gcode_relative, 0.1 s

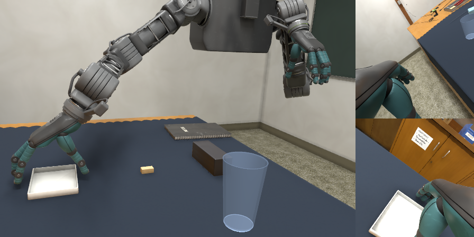R 493 -726 23, 0 0 -100, 0 -100 0, 96, tips 15 -23 118, 21 111 121, 4 110 123, -13 110 119. L 458 -31 231, 0 0 -100, -100 0 0, 96, tips 15 12 123, 21 -106 124, 4 -106 125, -13 -107 122. Base. Camera 1142 -697 316, -90 36 -25, 36 93 4

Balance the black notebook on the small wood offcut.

T1 G91 G1 X-0.1 Y0.3 Z10.6
T1 M100 (thumb) 1.9 -0.2 -0.3
